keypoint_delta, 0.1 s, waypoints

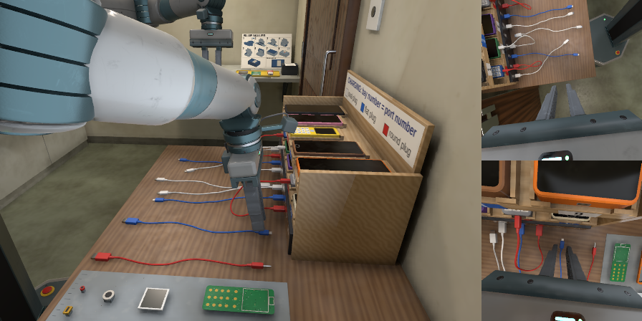R 36 380 483, 17 98 -2, -14 0 -99, 22. L -92 207 945, -2 98 -21, -100 0 8, 24. Camera 416, 0 45 89, 100 0 0

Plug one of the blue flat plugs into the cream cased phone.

R502508500500501504499501495 L500500500
